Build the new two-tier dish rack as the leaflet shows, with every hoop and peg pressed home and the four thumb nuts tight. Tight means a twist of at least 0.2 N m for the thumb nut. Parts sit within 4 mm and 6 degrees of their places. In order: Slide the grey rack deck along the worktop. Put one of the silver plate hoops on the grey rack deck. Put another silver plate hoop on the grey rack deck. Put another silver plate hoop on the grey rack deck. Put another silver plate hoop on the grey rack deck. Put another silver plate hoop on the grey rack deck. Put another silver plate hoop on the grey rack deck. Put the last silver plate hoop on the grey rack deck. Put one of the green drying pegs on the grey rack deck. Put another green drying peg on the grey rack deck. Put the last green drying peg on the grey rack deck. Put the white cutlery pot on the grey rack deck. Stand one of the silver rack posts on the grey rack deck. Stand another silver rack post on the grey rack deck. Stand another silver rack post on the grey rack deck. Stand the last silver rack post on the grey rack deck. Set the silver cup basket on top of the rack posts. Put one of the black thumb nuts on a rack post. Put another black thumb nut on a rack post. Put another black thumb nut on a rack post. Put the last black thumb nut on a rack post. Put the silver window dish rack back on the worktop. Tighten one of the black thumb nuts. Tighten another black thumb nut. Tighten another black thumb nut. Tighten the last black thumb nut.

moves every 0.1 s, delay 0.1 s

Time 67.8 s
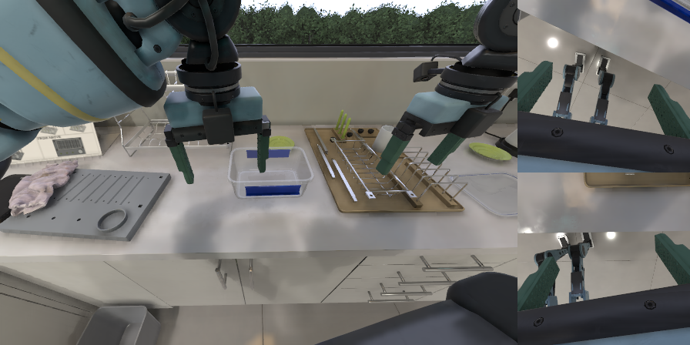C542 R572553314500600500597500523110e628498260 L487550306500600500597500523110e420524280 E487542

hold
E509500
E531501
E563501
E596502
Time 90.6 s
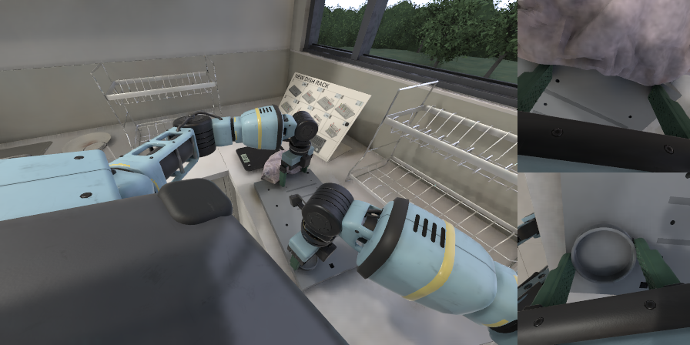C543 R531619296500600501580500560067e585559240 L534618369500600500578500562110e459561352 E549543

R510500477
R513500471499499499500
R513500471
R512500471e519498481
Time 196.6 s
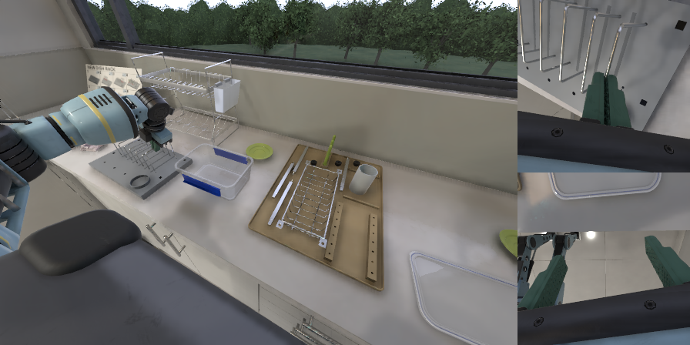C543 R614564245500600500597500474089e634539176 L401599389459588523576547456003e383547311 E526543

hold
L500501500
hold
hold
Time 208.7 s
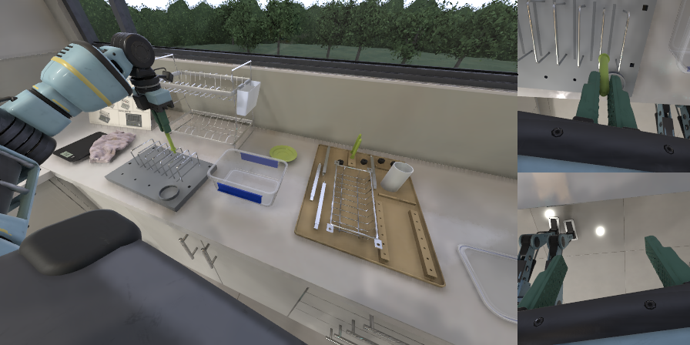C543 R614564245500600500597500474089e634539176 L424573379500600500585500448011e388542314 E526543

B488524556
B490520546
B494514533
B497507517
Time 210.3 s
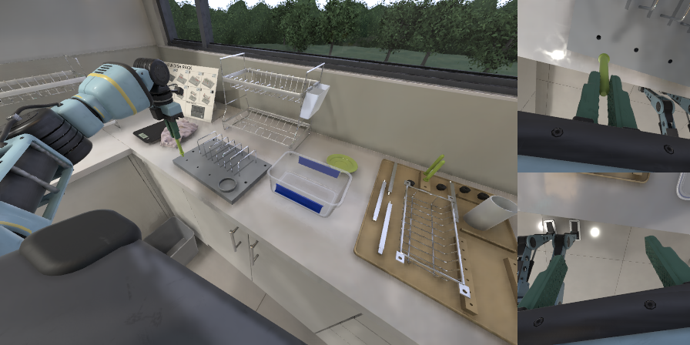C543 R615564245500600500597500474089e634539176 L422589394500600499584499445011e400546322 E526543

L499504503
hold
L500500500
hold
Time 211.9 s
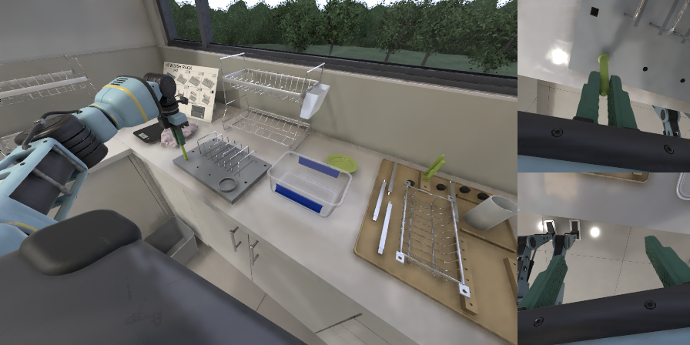C543 R615564245500600500597500474089e634539176 L422598399500600500584500445011e404550324 E526543

hold
hold
L500505500
L500511499
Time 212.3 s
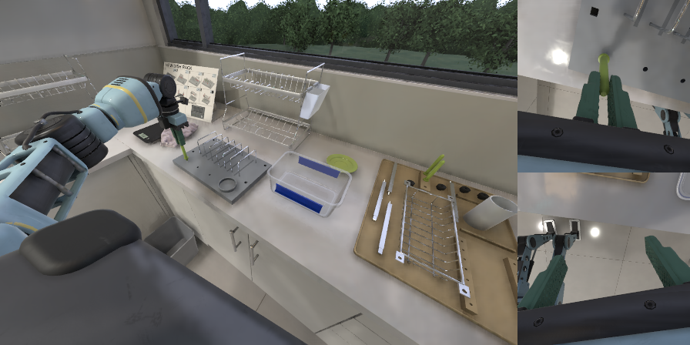C543 R615564245500600500597500474089e634539176 L422598399500600500584500445011e404550324 E526543

L500513500
L499512500
L499511500
hold
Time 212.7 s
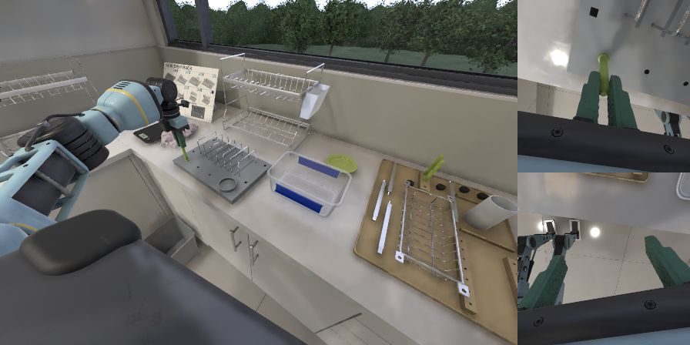C543 R614564245500600500597500474089e634539176 L422601399500600500584500445011e404551324 E526543

hold
L500504500
L500500500
L500499500
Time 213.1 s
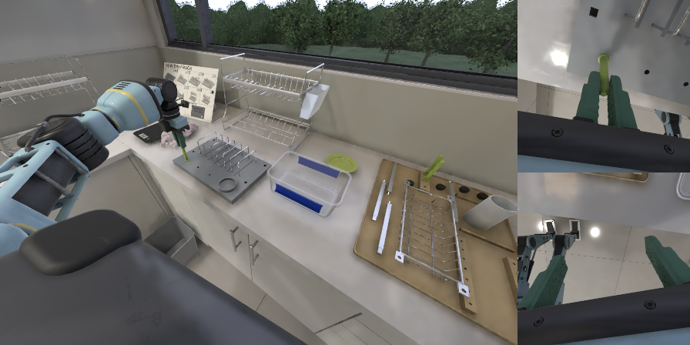C543 R614565245500600500597500474089e634539176 L422601399500600500584500445011e404551324 E526543

hold
hold
hold
hold
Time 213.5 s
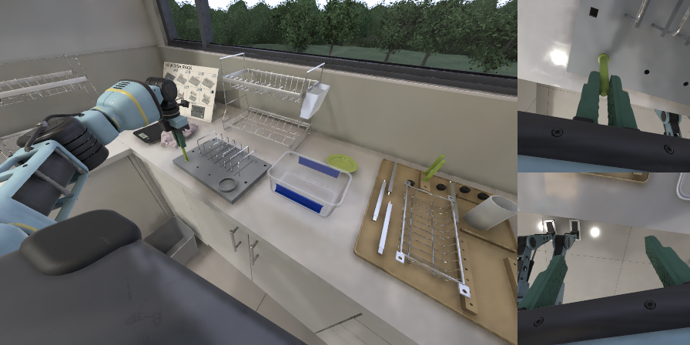C543 R615564245500600500597500474089e634539176 L422601399500600500584500445011e404551324 E526543

L500500500500500500519
L499501500
hold
hold
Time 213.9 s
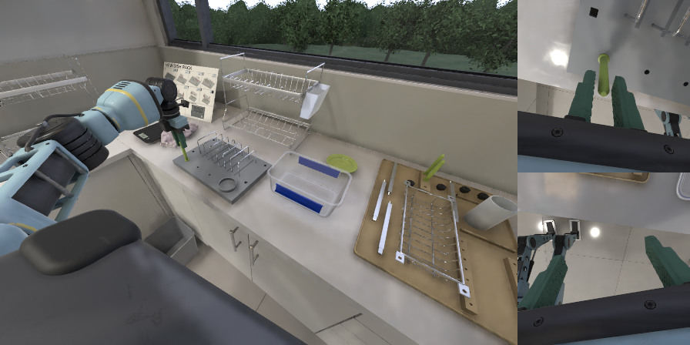C543 R615564245500600500597500474089e634539176 L422601399500600500583500445028e404551324 E526543

hold
hold
hold
L500486500
L500472497e497486500
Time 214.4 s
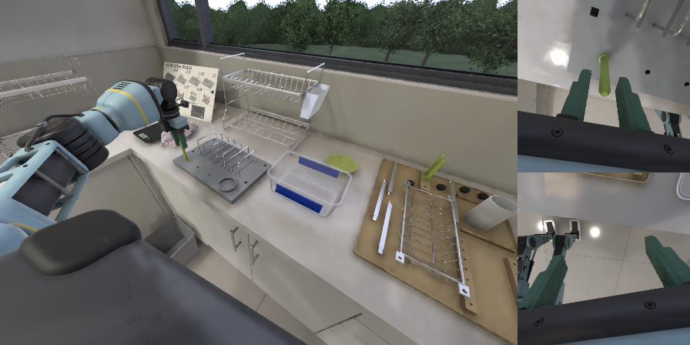C543 R615564245500600500597500474089e634539176 L422601399500600500584500445030e404551324 E526543

L502473482e480487491
L502482465
L502494455
L504505451
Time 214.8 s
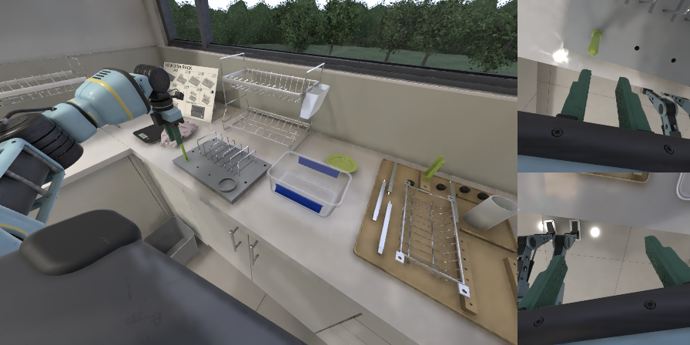C543 R615564245500600500597500474089e634539176 L423591389500600501584501445030e395547319 E526543

L505509454
L506508461
L504506474
L502504489
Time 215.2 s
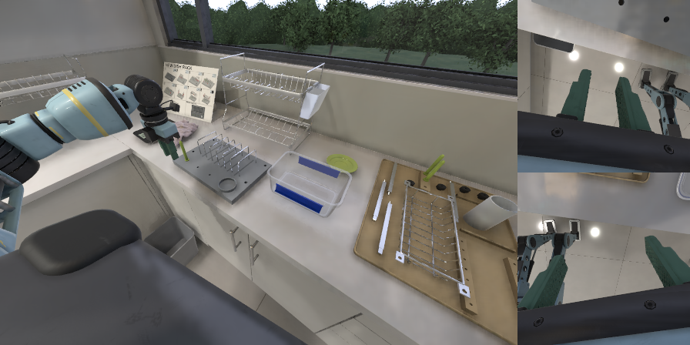C543 R615564245500600500597500474089e634539176 L425594369499600501583501445030e380548307 E526543

hold
hold
L500500500
B501498496
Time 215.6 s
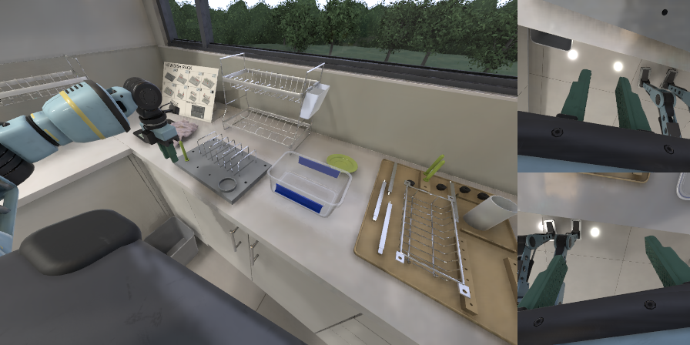C543 R615564245500600500597500474089e634539176 L425595369500600500584500445030e380548307 E526543

B505494485
B509489470
B513484455
B516479444
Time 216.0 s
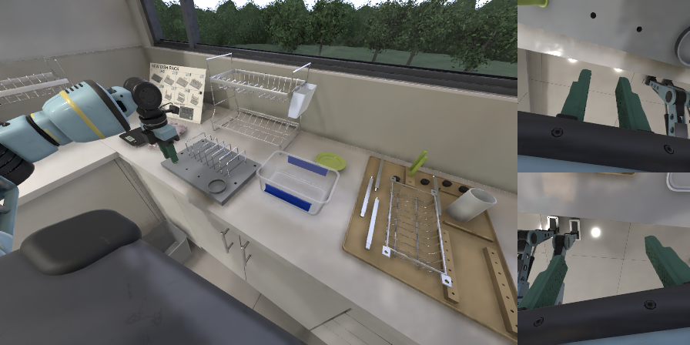C543 R615564245500600500597500474089e634539178 L425595369500600500583500445030e377548305 E527543

B519475436
B520474432
B519474431
B518476435
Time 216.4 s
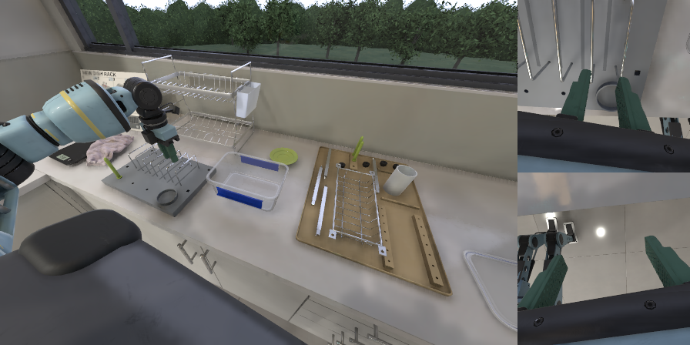C543 R614564245500600500597500474089e633539179 L425594369500600500583500445030e375548303 E526543

L499499499500500500500 B516479443
B513483453
B510488467
B505494483
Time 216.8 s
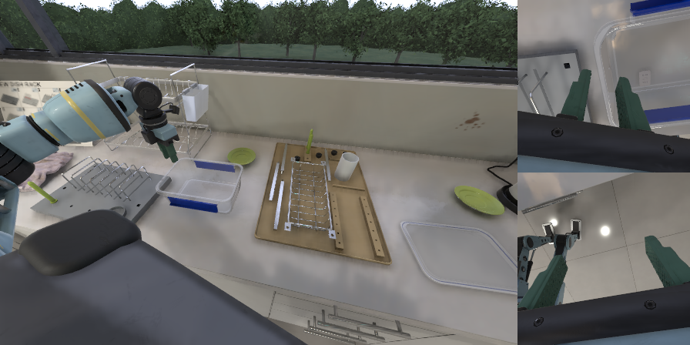C543 R614565245499600500597500474089e633539176 L425594369499600499583500445030e379548307 E526543

B503498492
B506498486
B512494471
B518491456
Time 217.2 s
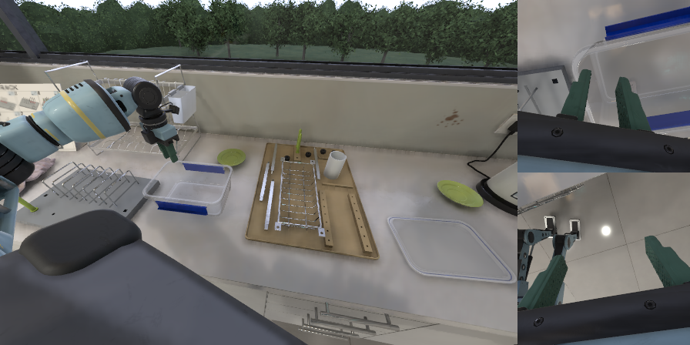C543 R615564245500600500597500474089e635539178 L425594369500600500584500445030e379548306 E527543

B524488444
B527486436
B528485432
B528485431
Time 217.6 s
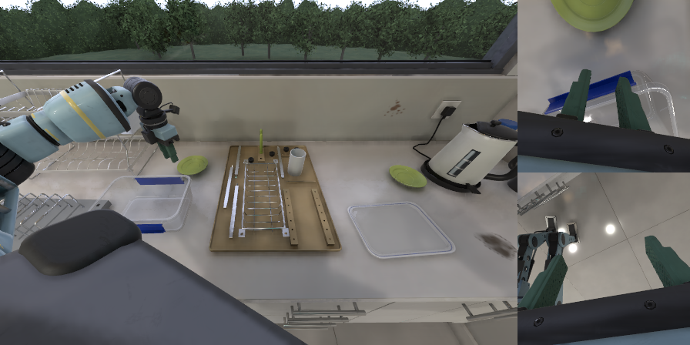C543 R615564245500600500597500474089e633539178 L425594369500600500583500445030e376548303 E526543

B527486435
B524488442
B520490452
B515493465
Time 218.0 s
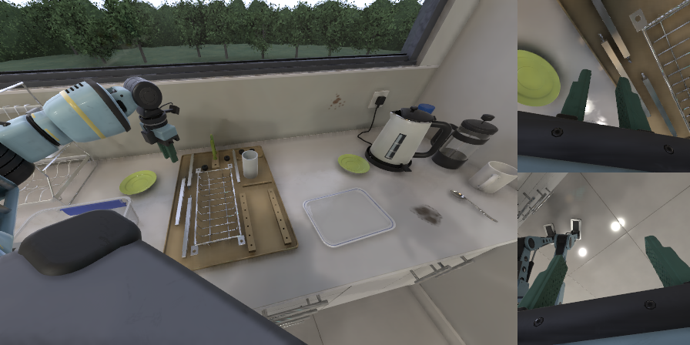C543 R614564245500600500597500474089e633539178 L425594369500600499583500445030e376548304 E526543

B508496480
hold
hold
hold
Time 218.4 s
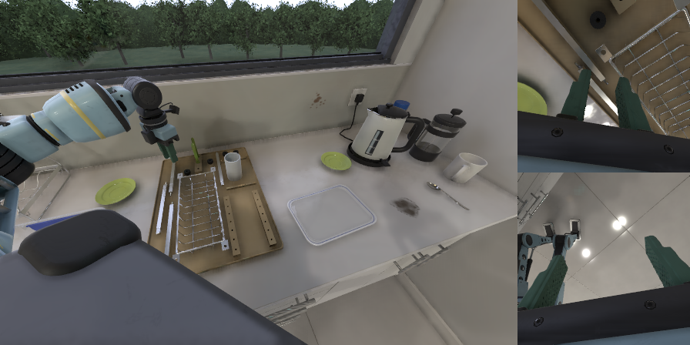C543 R615564245500600500597500474089e634539176 L425594369500600500584500445030e380548307 E526543

hold
hold
hold
hold
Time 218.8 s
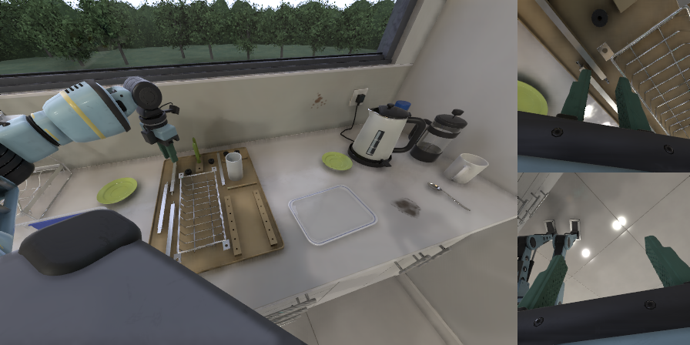C543 R614564245500600500597500474089e634539176 L425594369500600500583500445030e380548307 E526543

L504496515500499500500
L509492532500497500500
L514489544500495500500
L515487550501495500500
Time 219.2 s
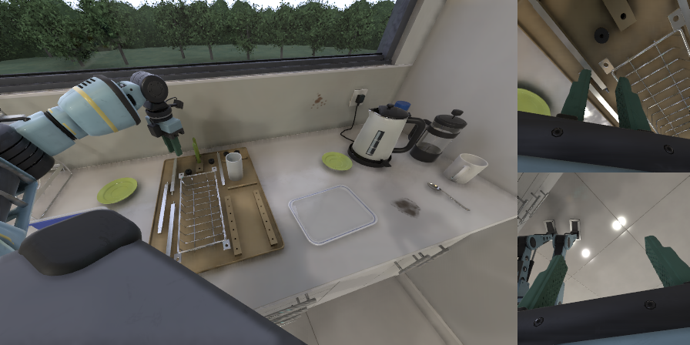C543 R615564245500600500597500474089e634539176 L428592378500600499585500448030e385548312 E526543

L515488544501496500500
L513490534501496500500
L507494520
hold
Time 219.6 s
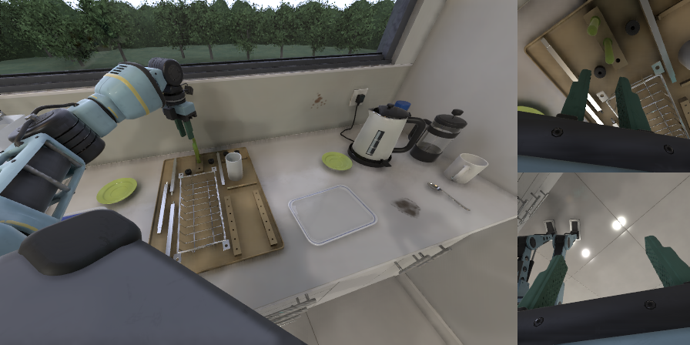C543 R614564245500600500597500474089e634539176 L434587395501600499588499453030e404547324 E526543

hold
hold
hold
hold
hold
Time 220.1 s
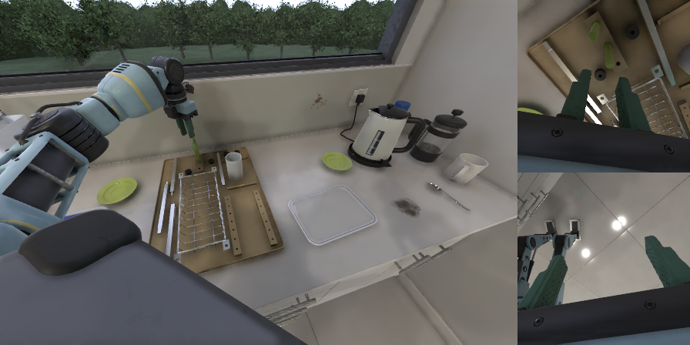C543 R614564245500600500597500474089e634539176 L434587396500600500588500453030e405546325 E526543

L499500501
hold
hold
hold
L504511500
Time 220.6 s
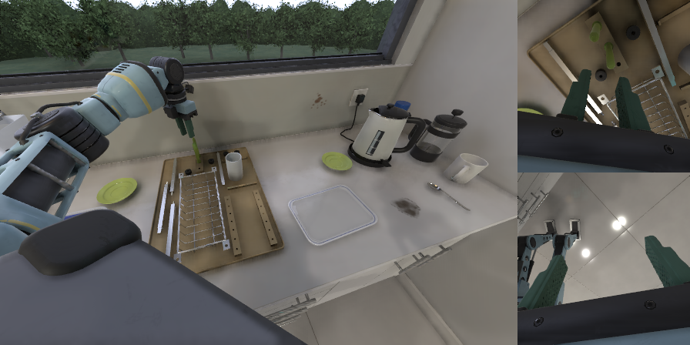C543 R615564245500600500597500474089e634539176 L433587396500600500588500453030e406546325 E526543

L506522500
L505524501499500501500e503506501
L504521501
L502519500500500500500
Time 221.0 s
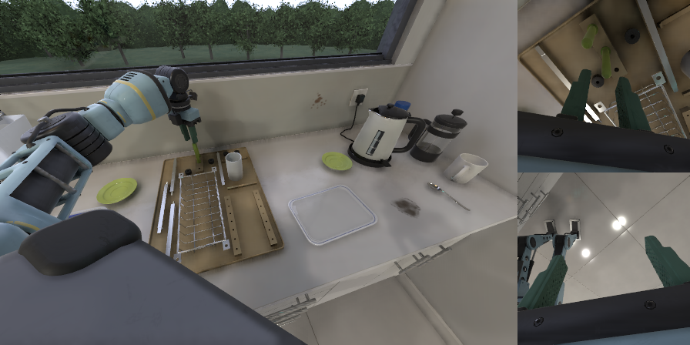C543 R615564245500600500597500474089e634539176 L435595396500600500588500453030e406549325 E526543

L501518499
L500511499
hold
hold
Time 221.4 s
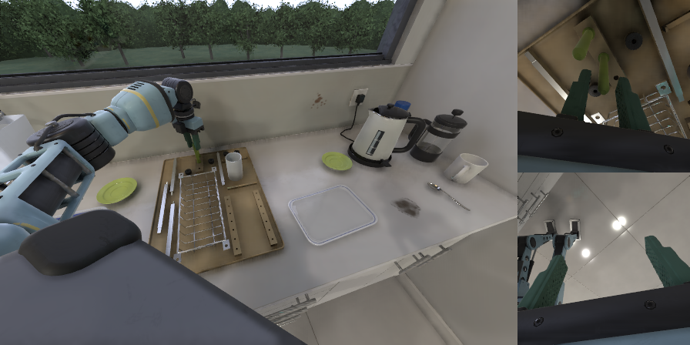C543 R615564245500600500597500474089e634539176 L436602396500600500588500453030e406552325 E526543

L500500500500500500470
hold
hold
hold
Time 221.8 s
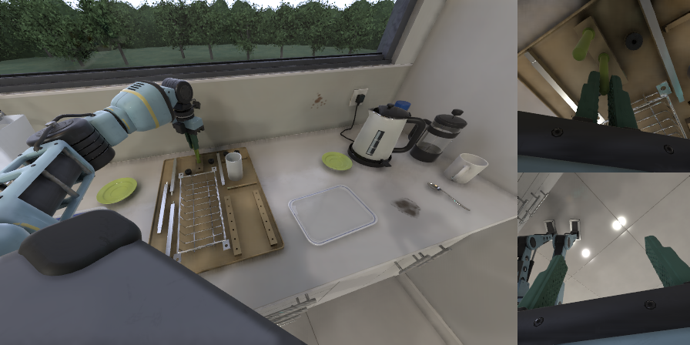C543 R614564245500600500597500474089e634539176 L436602396500600500588500453011e406552325 E526543

hold
hold
L500489500
L501476499
L501463494
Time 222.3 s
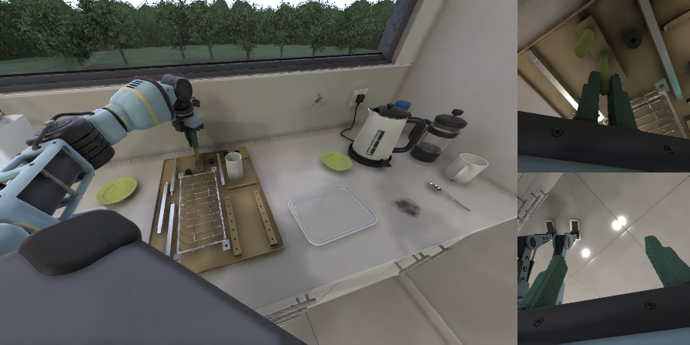C543 R614564245500600500597500474089e634539176 L436598396500600500588500453011e406551325 E526543

L501456485
L502456471
L503461461e473489485
L500470463e476490486
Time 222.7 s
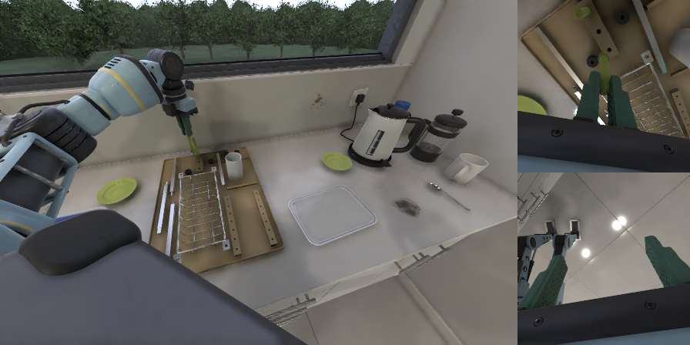C543 R614564245500600500597500474089e634539176 L437580387500600501588501453011e401546323 E526543

L498479471
L499490484
hold
hold
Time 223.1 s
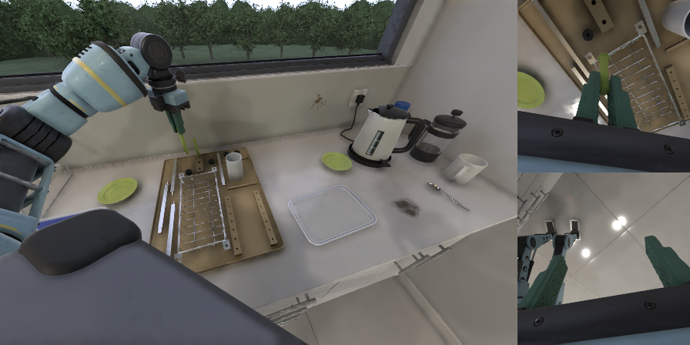C543 R615565245500600500597500474089e634539176 L436573377500600500588500453011e393543318 E526543

hold
B499500501
B497500508
B493501522
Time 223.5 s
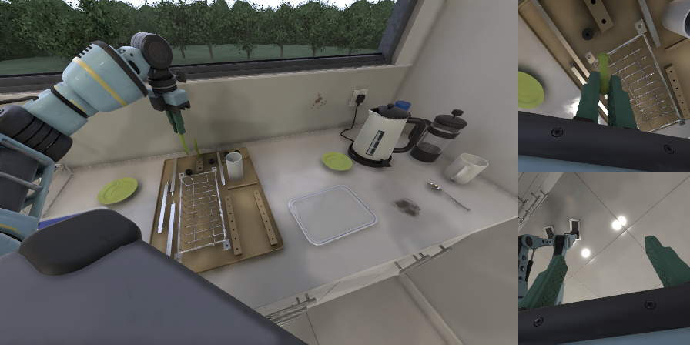C543 R615565245500600500597500474089e634539176 L436573377500600500588500453011e393543318 E526543

B488501537
B483501550
B479501560
B477500566
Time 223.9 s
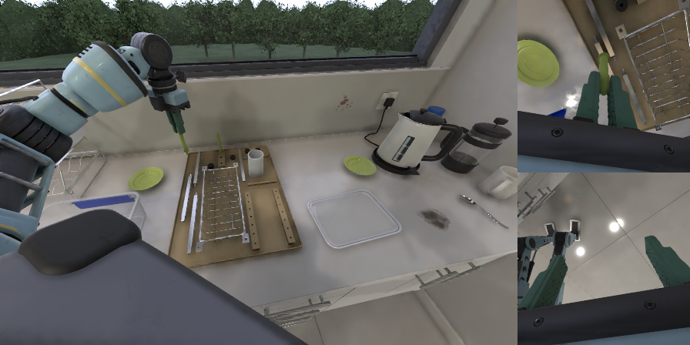C543 R615565245500600500597500474089e634539173 L436573377500600500588500453011e397543321 E526543

B476500569
B477501568
B479501563
B482500554
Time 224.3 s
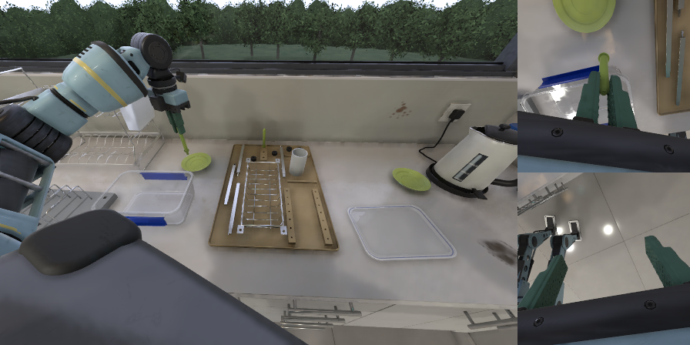C543 R615565245500600500597500474089e634539174 L436573377500600500588500453011e397543322 E526543

B486500543
B490501529
B495501514
B498501509
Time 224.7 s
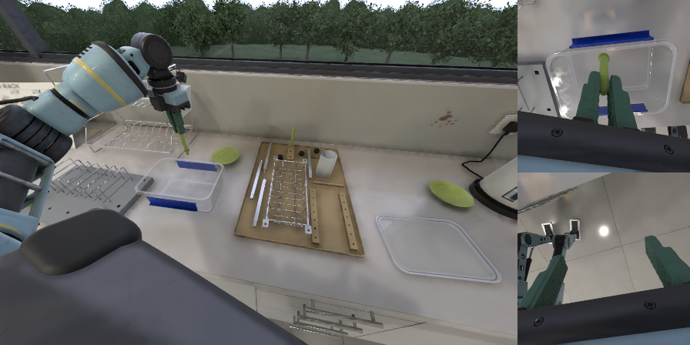C543 R615565245500600500597500474089e634539176 L437573377500600500588500453011e393543319 E526543

B496503517
B491505532
B485507547
B482509558
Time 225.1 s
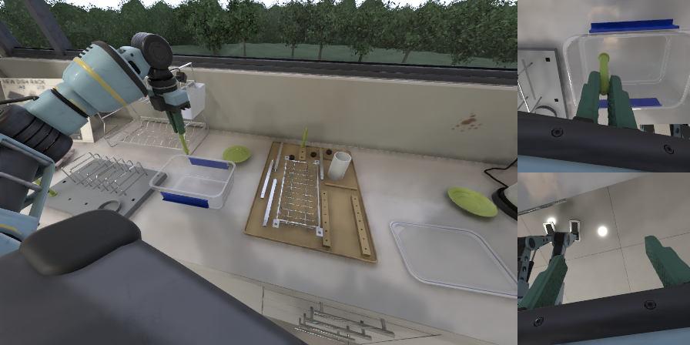C543 R614565245500600500597500474089e633539176 L436573377499600499588500453011e393543318 E526543

B480511565
B479511569
B479511569
B481510564
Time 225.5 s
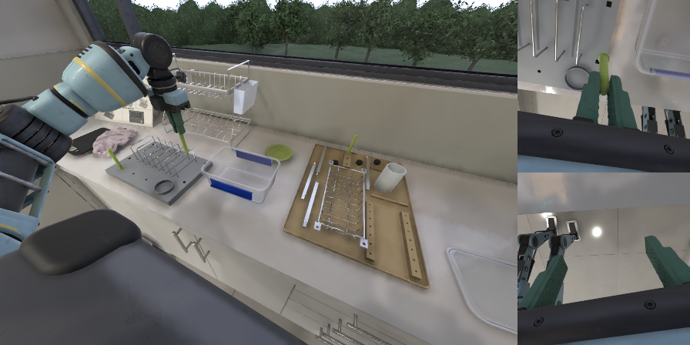C543 R615565245500600500597500474089e634539173 L436573377500600500588500453011e397543321 E526543

B483509556
B486507546
B491505533
B495502518
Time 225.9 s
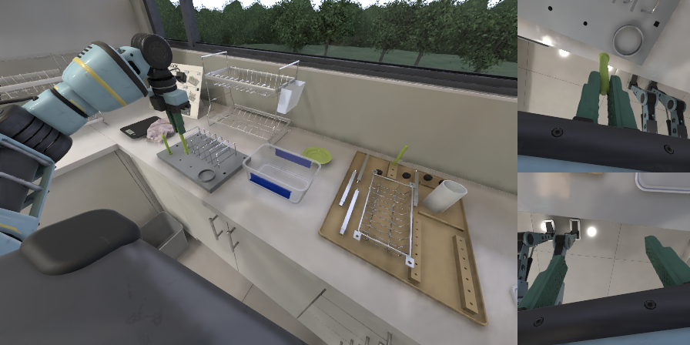C543 R615564245500600500597500474089e634539175 L437573377500600500588500453011e395543320 E527543

hold
hold
hold
hold
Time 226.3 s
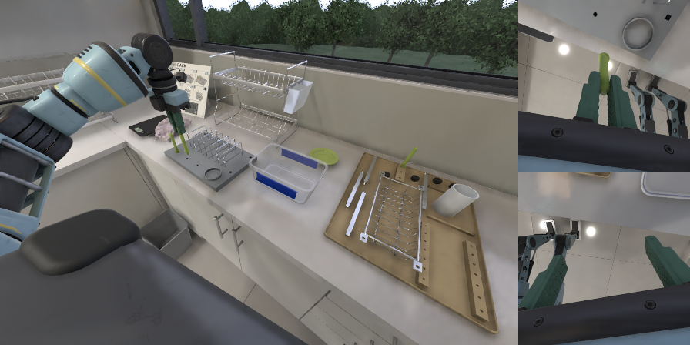C543 R615565245500600500597500474089e634539176 L436573377500600500588500453011e393543318 E526543

hold
hold
hold
hold
hold
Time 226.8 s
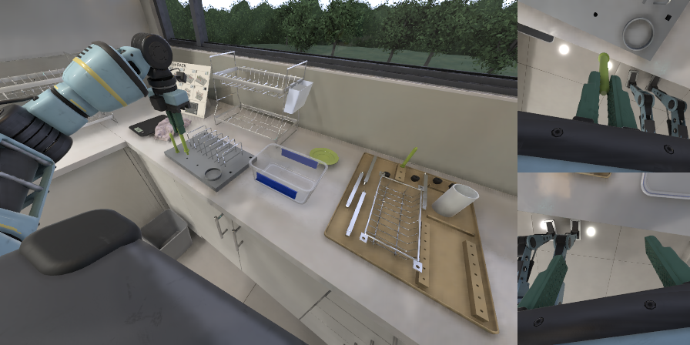C543 R615565245500600500597500474089e634539176 L436573377500600500588500453011e393543318 E526543

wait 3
L495507509500501500500
L488514518500502500500
L481522526500502500500
L477527532501503500500
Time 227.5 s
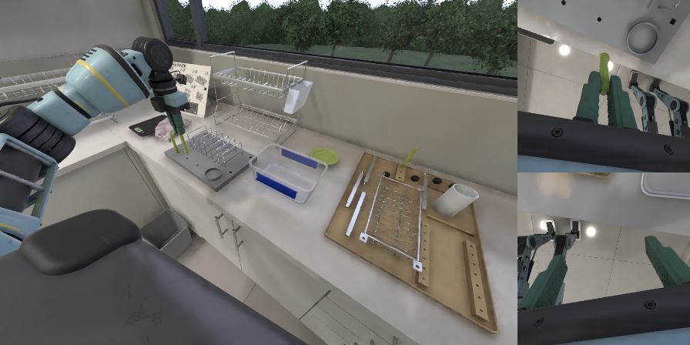C543 R615565245500600500597500474089e634539176 L434576381500600499588500452011e394544319 E526543

L476528534501504501500
L477528533501503501500
L483524526501502501500
L488519517501502501500
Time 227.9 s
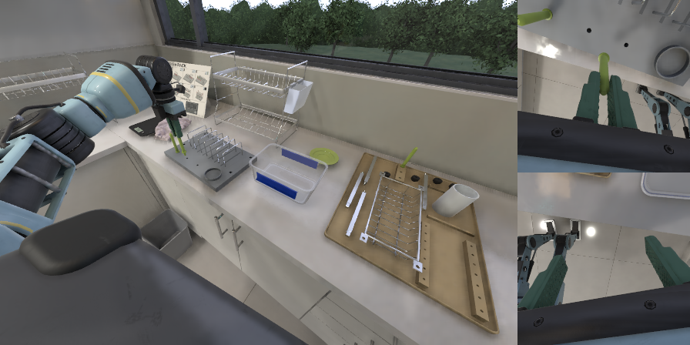C543 R615565245500600500597500474089e634539176 L424588395500600499585500448011e401547323 E526543

L494510508
L498503502500500500500
hold
hold
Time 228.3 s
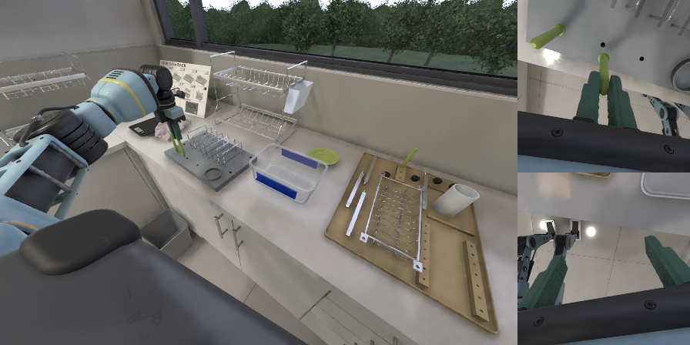C543 R615565245500600500597500474089e634539176 L421593399499600500584501446011e405548325 E526543

hold
hold
L500504504
L500508507
L501510506
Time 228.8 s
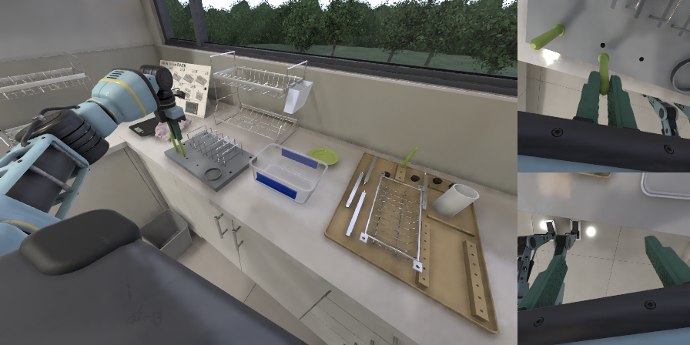C543 R615565245500600500597500474089e634539176 L421593400499600500584500447011e406548325 E526543

L501509505
L500509503
L500508501
L500505500
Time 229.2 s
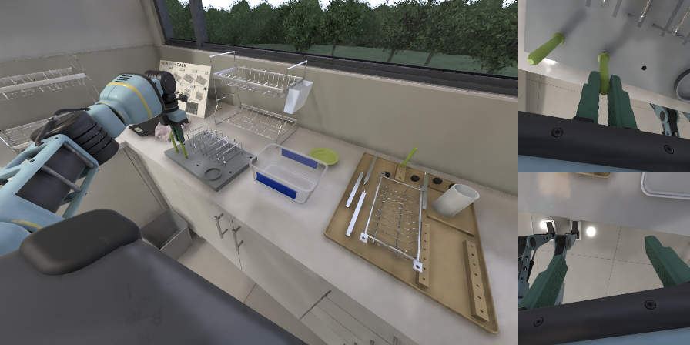C543 R615565245500600500597500474089e634539176 L421598402499600500584500446011e409549326 E526543

hold
L500502500
hold
L500502500
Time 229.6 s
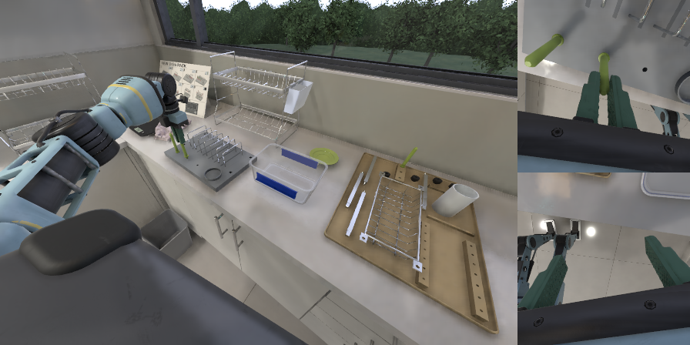C543 R615565245500600500597500474089e634539176 L421599402499600500584500446011e409550327 E526543

L500506500
L500512500
L500513500
L499513500
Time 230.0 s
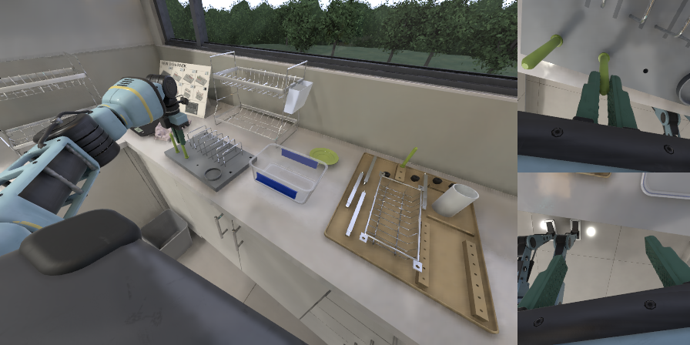C543 R615565245500600500597500474089e634539176 L421600402499600500584501446011e409550327 E526543

L499511500
hold
hold
L499505501
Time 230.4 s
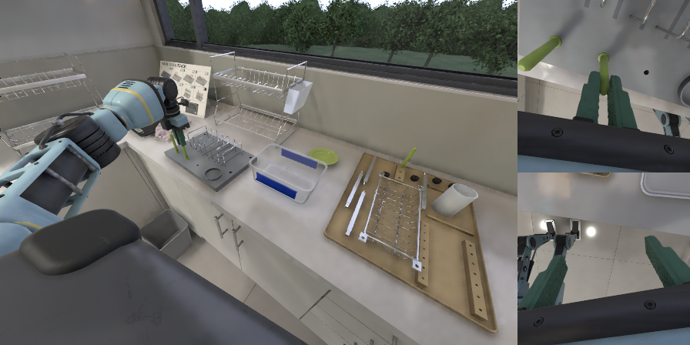C543 R615565245500600500597500474089e634539177 L421601403499600500584501446011e409551327 E526543

L500501501
L500500500
hold
hold
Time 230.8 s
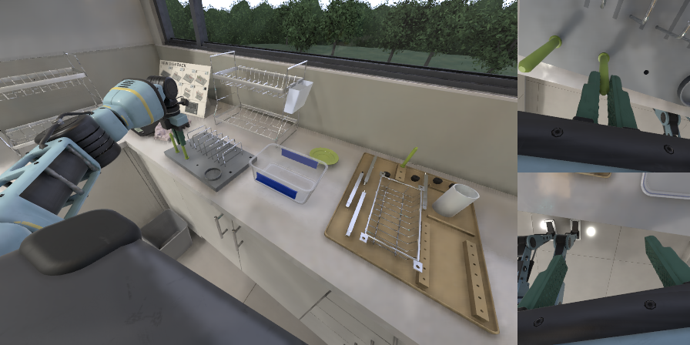C543 R615565245500600500597500474089e634539176 L421601402499600500584500446011e409551326 E526543

hold
L500501500500500500519
hold
hold
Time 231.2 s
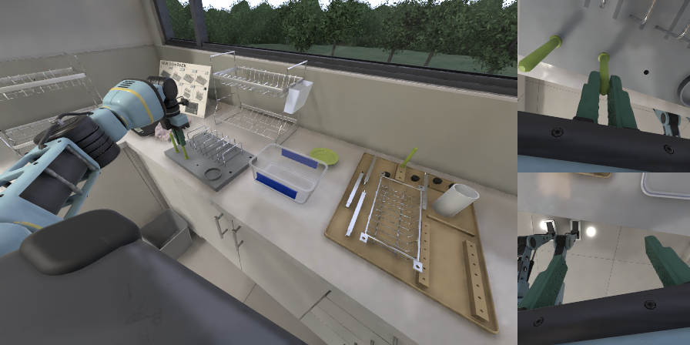C543 R615565245500600500597500474089e634539176 L421601402499600500584500446011e409551326 E526543

L500501501
hold
L501500500
hold
